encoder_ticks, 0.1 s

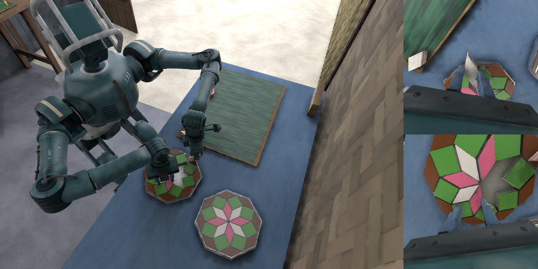R joints 103 35 -100 106 -81 85 -73, 433 -119 55, 0 0 -100, 61 79 0, 41. L joints 103 18 -97 89 -78 87 111, 467 34 76, 0 0 -100, 66 -75 0, 28. Torso joints 255. Base. Camera 788 -378 902, -35 49 -80, 82 58 0
3219,2450,912,3255,1131,3016,1222,41,3219,2255,942,3059,1164,3041,3312,28,255,0,0,2048

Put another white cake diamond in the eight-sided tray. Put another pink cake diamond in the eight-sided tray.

3240,2556,918,3376,1135,3032,1233,41,3219,2186,941,3061,1169,3024,3465,22,255,0,0,2048
